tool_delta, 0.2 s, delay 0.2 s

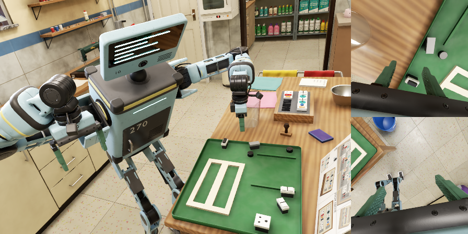R -335 420 612, 0 100 0, -78 0 -62, 110. L 203 655 1034, 2 100 -1, -17 -1 -98, 58. Base. Camera 757, -8 48 88, 99 16 0

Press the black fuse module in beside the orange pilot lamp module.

R500500500 L432524523499499524500 B500500500
